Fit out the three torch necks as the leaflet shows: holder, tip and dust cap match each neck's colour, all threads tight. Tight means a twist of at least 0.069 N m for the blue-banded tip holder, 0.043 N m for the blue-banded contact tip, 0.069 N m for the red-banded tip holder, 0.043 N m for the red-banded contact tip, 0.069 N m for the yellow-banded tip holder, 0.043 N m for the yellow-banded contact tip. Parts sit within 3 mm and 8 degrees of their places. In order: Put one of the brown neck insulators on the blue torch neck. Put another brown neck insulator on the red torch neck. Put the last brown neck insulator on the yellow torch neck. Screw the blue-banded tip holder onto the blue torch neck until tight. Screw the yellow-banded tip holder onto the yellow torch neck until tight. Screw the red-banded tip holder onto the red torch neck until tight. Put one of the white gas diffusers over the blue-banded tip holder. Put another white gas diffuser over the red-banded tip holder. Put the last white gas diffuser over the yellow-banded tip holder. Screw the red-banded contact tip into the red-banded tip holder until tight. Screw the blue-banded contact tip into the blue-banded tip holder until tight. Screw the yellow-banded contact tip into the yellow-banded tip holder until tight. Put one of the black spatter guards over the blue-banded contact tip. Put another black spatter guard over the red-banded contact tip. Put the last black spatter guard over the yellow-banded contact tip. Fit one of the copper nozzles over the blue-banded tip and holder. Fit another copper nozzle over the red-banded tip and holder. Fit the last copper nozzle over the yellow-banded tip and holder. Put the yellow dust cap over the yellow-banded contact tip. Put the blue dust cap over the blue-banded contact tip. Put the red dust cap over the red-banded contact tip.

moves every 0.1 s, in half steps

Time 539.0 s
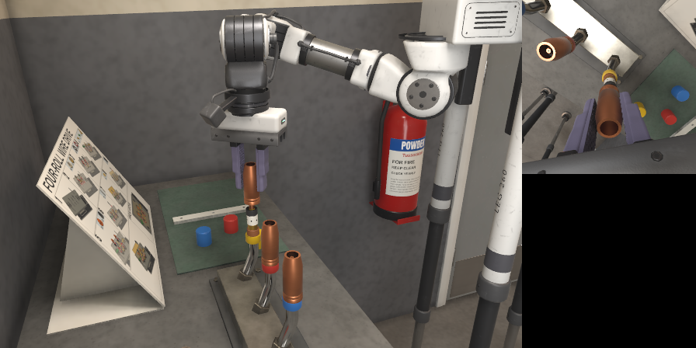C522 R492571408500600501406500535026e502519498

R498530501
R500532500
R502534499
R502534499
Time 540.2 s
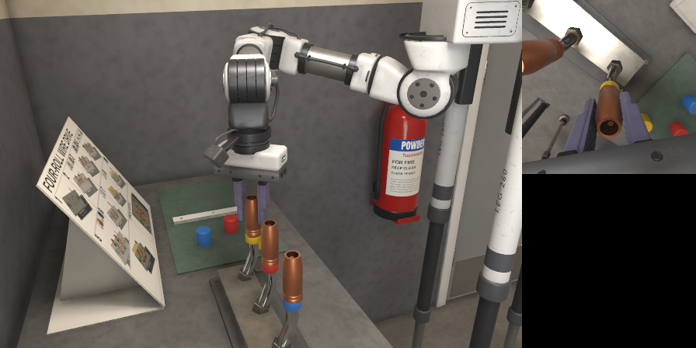C522 R492586408500600501406499535027e500525498

hold
R502506499
R502500499e498510501
R502498499e498508501
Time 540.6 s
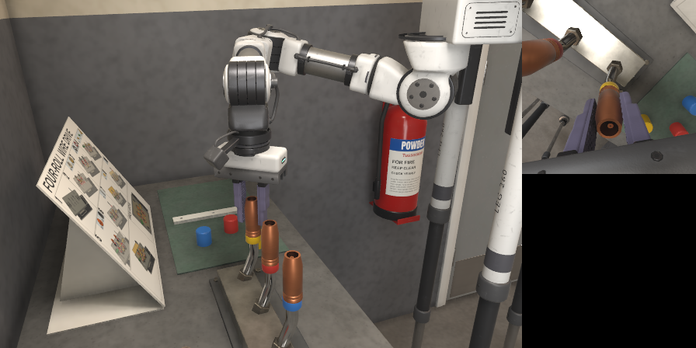C522 R492586408500600501406499535026e500526498

R502494499
hold
hold
R502494499499500498511
hold
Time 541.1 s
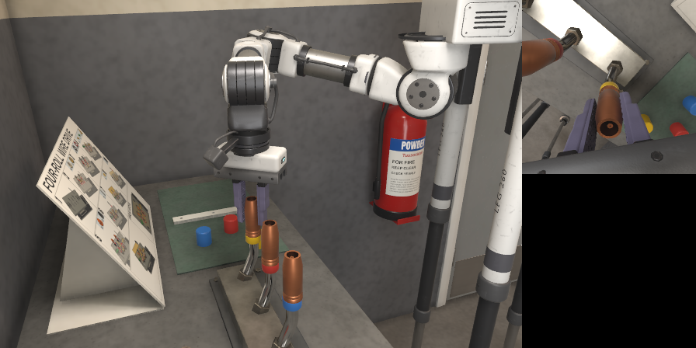C522 R492586408500600501406500535026e500527499

hold
hold
hold
hold
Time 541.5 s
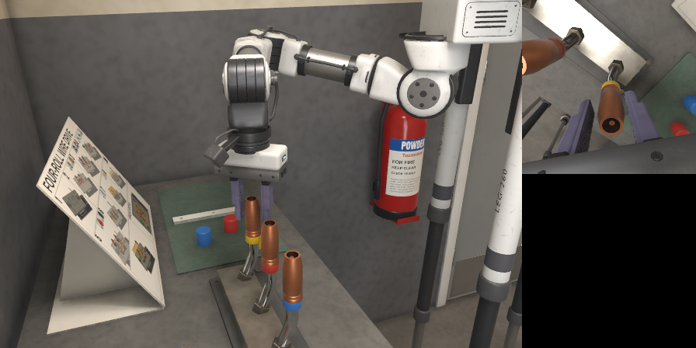C522 R492585408501600501406500535037e500526498

R498488501
R498462501
R498432501
R499408503
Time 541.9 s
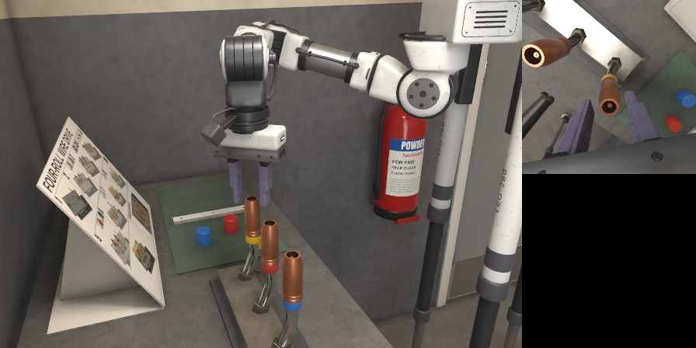C522 R492577408501600501406500535037e501522499

R500422524500500500507
R499470560
R499522582
R499560584
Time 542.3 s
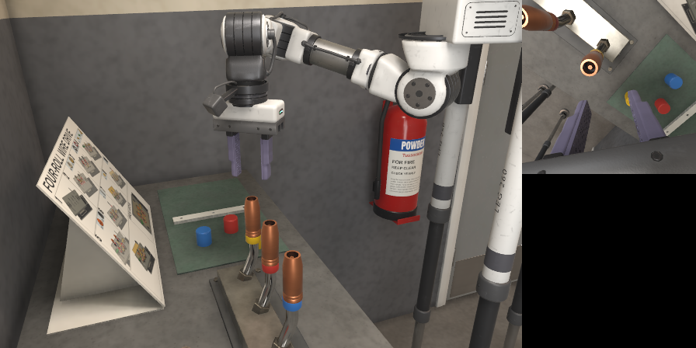C522 R492571421500600500406500535044e506520508

R501578577
R501582572
R500584571
R501588568
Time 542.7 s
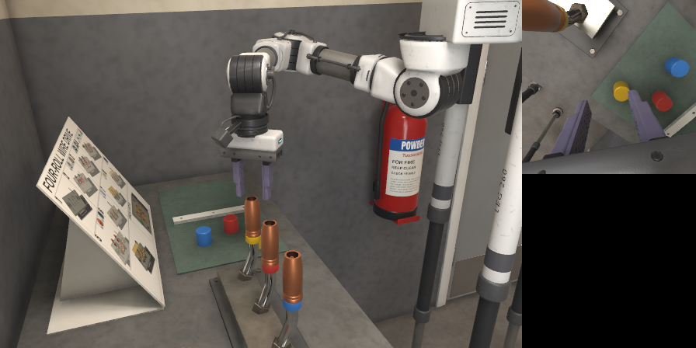C522 R492587435501600500406501535044e515530523

R499590560
R499590551e532548536
R501580535e523546527
R500562520
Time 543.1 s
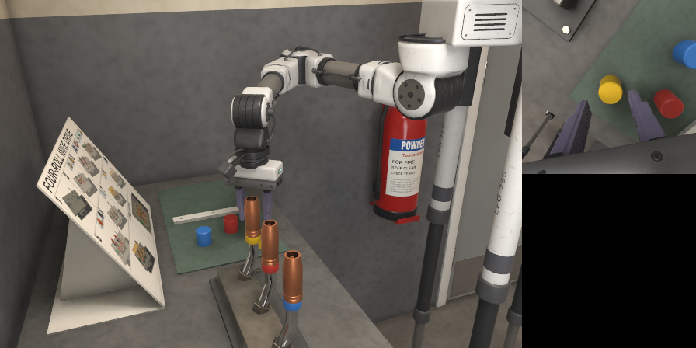C522 R492608447501600500406501535044e522540532

R501540506
R501518502
hold
hold
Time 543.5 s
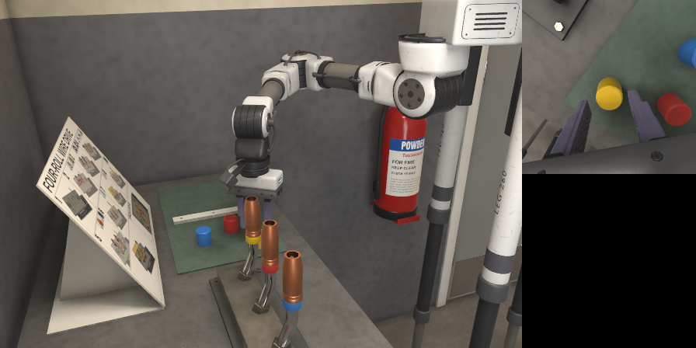C522 R492612448501600501407501536044e522543532

R500512500
R500524500
R499530498
R499528498
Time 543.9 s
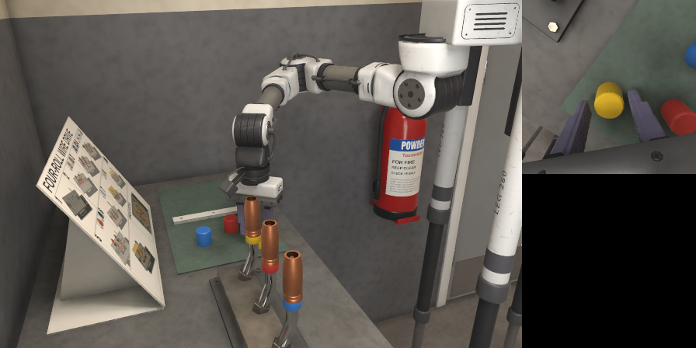C522 R492616448501600501407501536044e522545532

R500522500
R500516500
hold
hold
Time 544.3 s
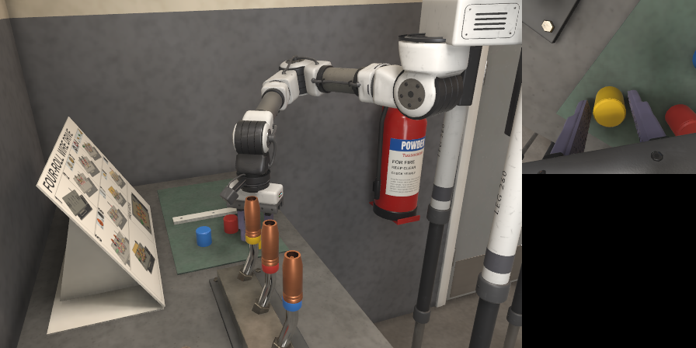C522 R492620448501600501407501536044e521547531

R500500500
R500500500500500500492
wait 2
R500500500500500500492
hold
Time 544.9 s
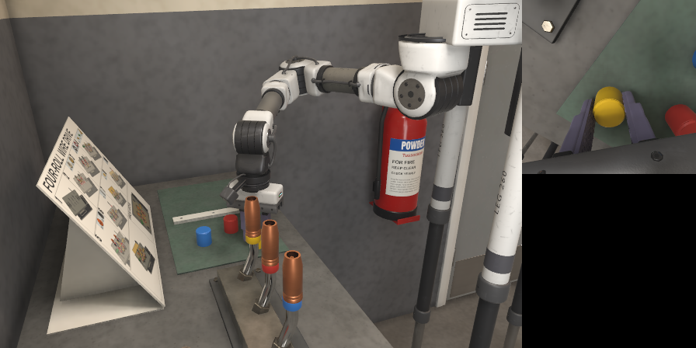C522 R492620448501600501407500536032e521547531

R500500500500500500492
hold
hold
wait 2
R500478500
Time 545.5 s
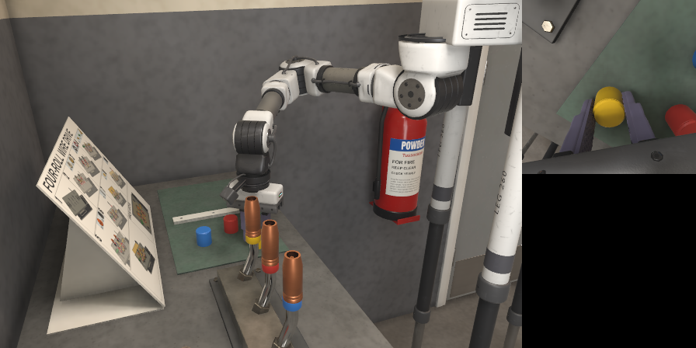C522 R492620448501600501407501536032e521547531

R500452500
R501428502
R500412500
R499404489
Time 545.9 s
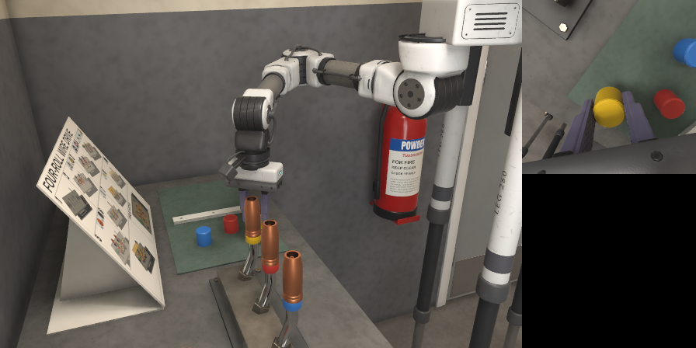C522 R492605447501600501407500536032e522539532

R500404476502500499500e484456481
R498412459e471458467
R500420443e461460454
R500428429500500500500
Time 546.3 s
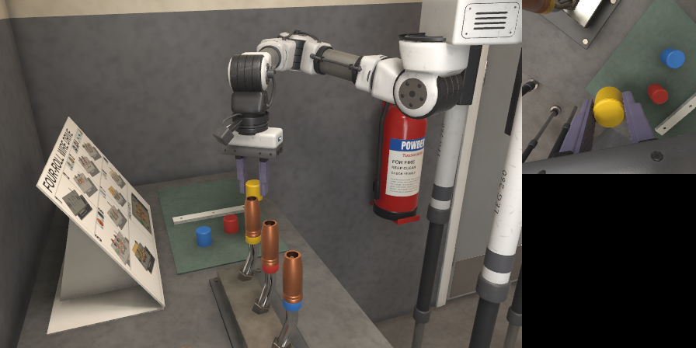C522 R492586439501600501407500535032e517529525

R499436423
R500442419
R501446416
R501454416
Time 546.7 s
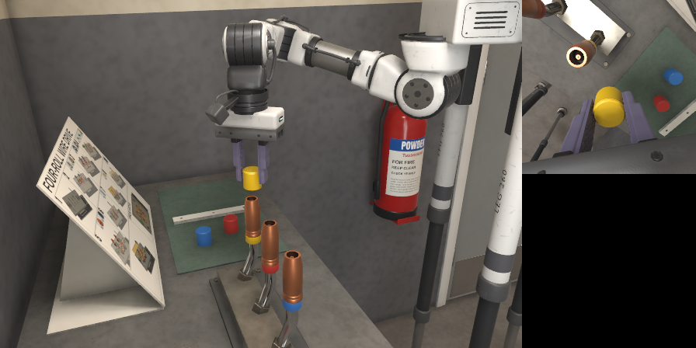C522 R492572421501600501406500535032e507521510

R499466421
R500494443
R500516467
R500516487
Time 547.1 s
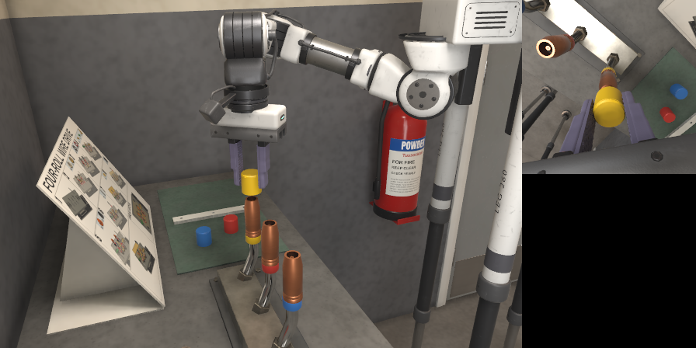C522 R492570408501600501406500535032e502518498

hold
R500500500
hold
R500502500
R500510500
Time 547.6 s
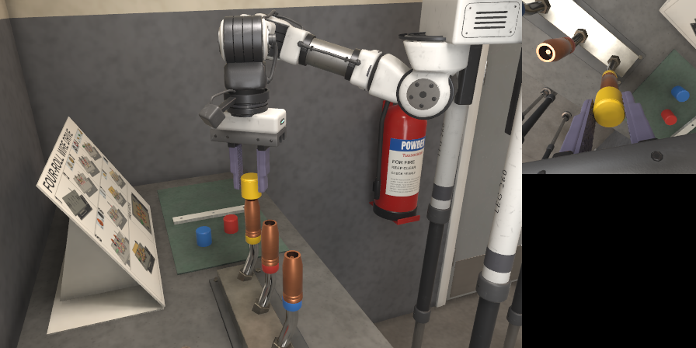C522 R492571408500600501406500535032e502518498

R500518500
R500524500
R500530500
R500530500
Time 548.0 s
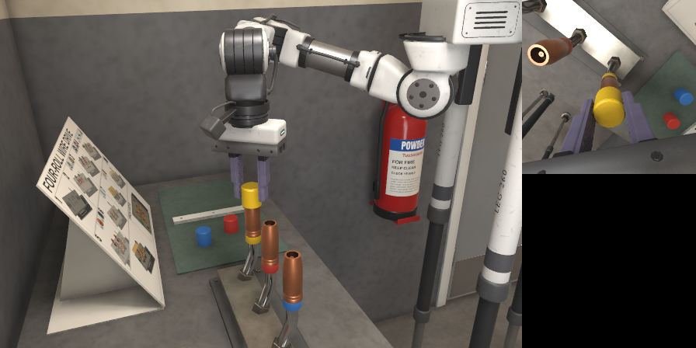C522 R492576408500600501406500535032e501521498

R500526500
R500518500
R500512500
R500506500
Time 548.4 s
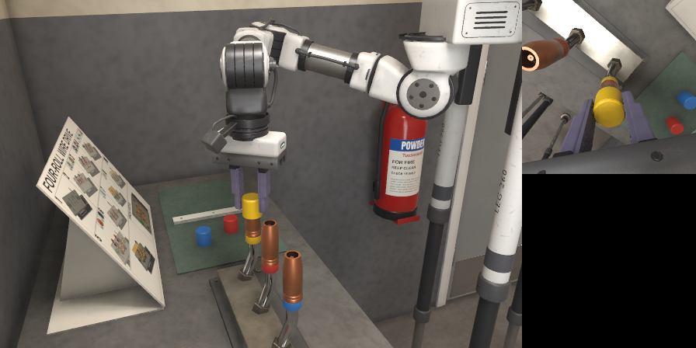C522 R492580408500600501406500535032e501523498

hold
hold
R500502500500500500512
hold
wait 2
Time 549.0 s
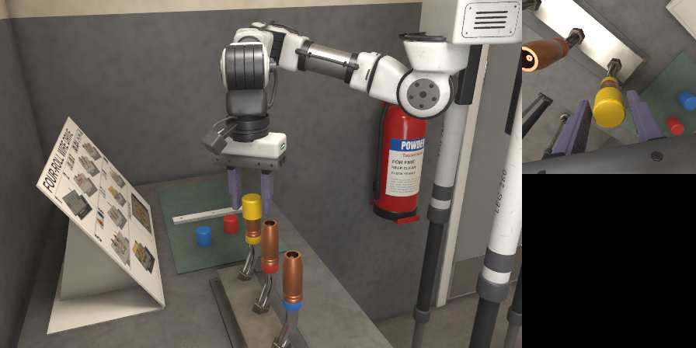C522 R492580408500600501406500535043e500523498

hold
hold
R500486500
R500464500
R495438504
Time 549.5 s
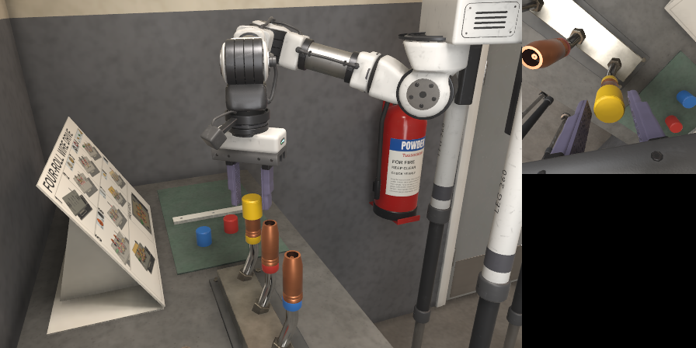C522 R492578408500600501406500535044e501521498

R491418513
R479438532
R464486554
R452532568
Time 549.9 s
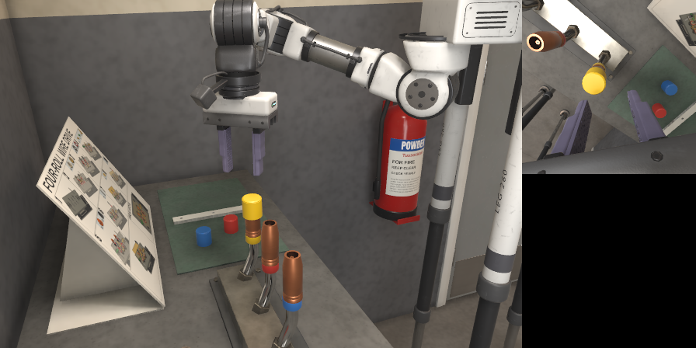C522 R489565413500600501406500535044e505517503

R452558571
R456568567e516552554
R459570563e517548547
R458572561e519540542
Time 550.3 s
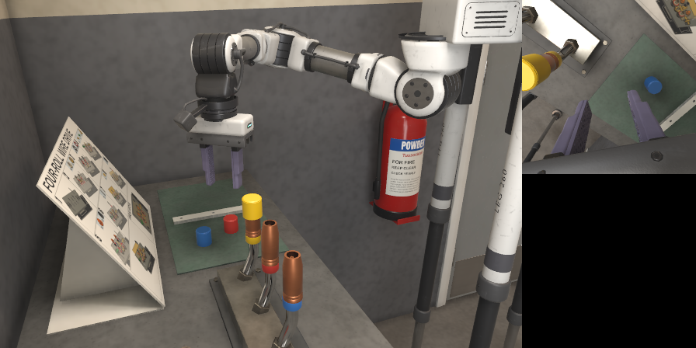C522 R478577428501600501406501535044e508527514

R456572562e521538541
R458572561e519542535
R459572559
R462574555
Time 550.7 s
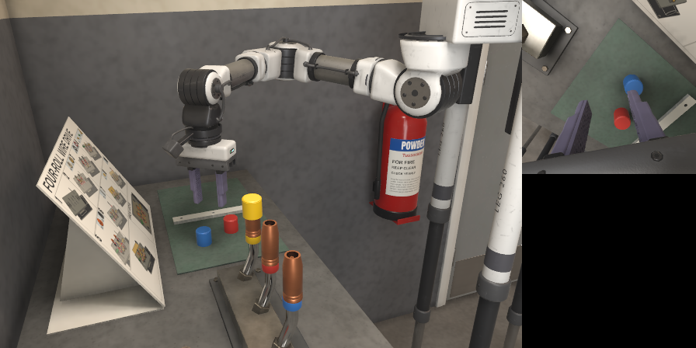C522 R468595443501600501406501535044e512536522

R467574548
R476566538
R486554522
R493536510
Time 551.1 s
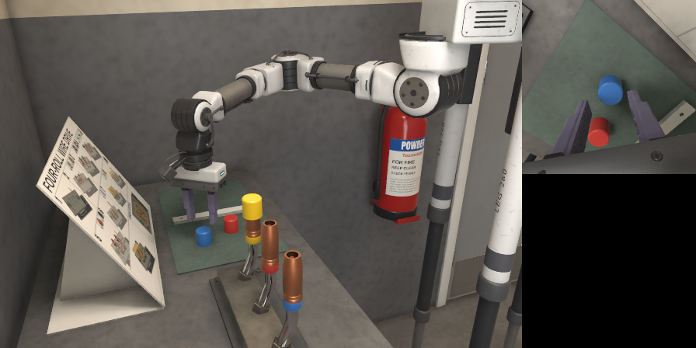C522 R463608451501600501407500536044e515543525

hold
R500502500
hold
hold
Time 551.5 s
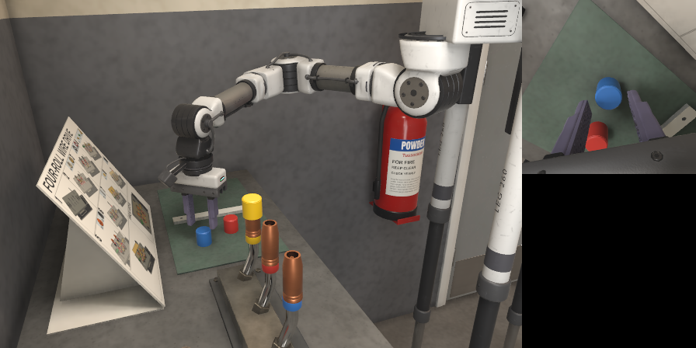C522 R462612452501600501407500535044e515544525

R500512500
R502524499
R502530499
R500530500
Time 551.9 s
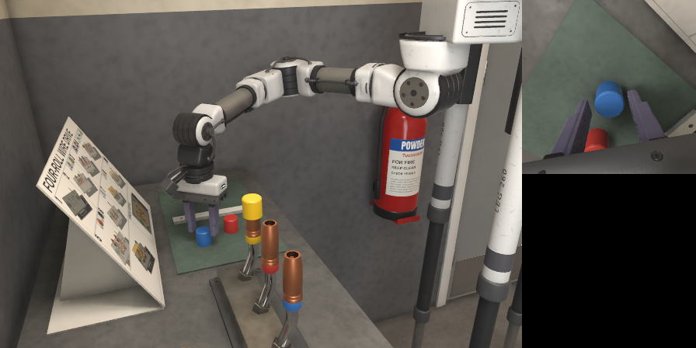C522 R463617452501600501407500535044e514546525

R500524500
R500516500
R500508500
hold
